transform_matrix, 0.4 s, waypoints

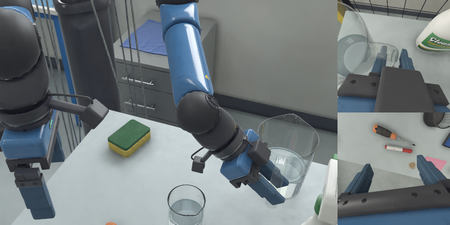R 683 -216 1144, 0 0 -100, 95 -31 0, 94. L 729 174 986, 47 56 -69, 70 -71 -10, 30. Camera 1092 -190 1568, -72 29 -63, 38 92 -2
right matrix: 0.305 0.952 0.000 0.683 0.952 -0.305 0.001 -0.216 0.000 -0.001 -1.000 1.144; gripper: 0.094
left matrix: 0.544 0.698 0.466 0.729 0.435 -0.709 0.556 0.174 0.718 -0.100 -0.689 0.986; gripper: 0.030

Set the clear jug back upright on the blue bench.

right matrix: 0.305 0.952 0.000 0.683 0.952 -0.305 0.001 -0.216 0.001 0.000 -1.000 1.144
left matrix: 0.543 0.699 0.466 0.725 0.428 -0.708 0.562 0.170 0.723 -0.106 -0.683 0.992
